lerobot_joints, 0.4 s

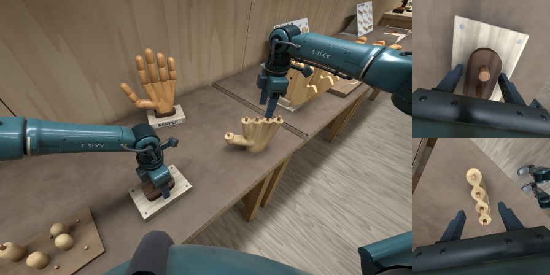R joints 94 46 -93 70 -87 90 -54, 561 -337 207, 0 0 -100, -98 21 0, 65. L joints 90 16 -118 89 -90 62 8, 453 49 42, 1 0 -100, -90 -43 -1, 72. Torso joints 473. Base. Camera 109 -20 556, 70 -17 -69, -24 -97 0
{"right_j1.pos": 93.8, "right_j2.pos": 46.5, "right_j3.pos": -93.3, "right_j4.pos": 70.3, "right_j5.pos": -87.3, "right_j6.pos": 90.2, "right_j7.pos": -54.1, "right_grip.pos": 59, "left_j1.pos": 90.0, "left_j2.pos": 15.9, "left_j3.pos": -117.7, "left_j4.pos": 88.7, "left_j5.pos": -89.7, "left_j6.pos": 62.2, "left_j7.pos": 8.3, "left_grip.pos": 66, "t1.pos": 473.5, "forward.pos": 0.0, "left.pos": 0.0, "turn_left.pos": 0.0}

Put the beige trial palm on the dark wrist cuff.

{"right_j1.pos": 93.9, "right_j2.pos": 46.5, "right_j3.pos": -93.3, "right_j4.pos": 70.3, "right_j5.pos": -87.3, "right_j6.pos": 90.2, "right_j7.pos": -54.0, "right_grip.pos": 59, "left_j1.pos": 95.2, "left_j2.pos": 19.5, "left_j3.pos": -116.0, "left_j4.pos": 93.6, "left_j5.pos": -86.5, "left_j6.pos": 65.4, "left_j7.pos": 7.7, "left_grip.pos": 66, "t1.pos": 473.3, "forward.pos": 0.0, "left.pos": -0.2, "turn_left.pos": 0.0}
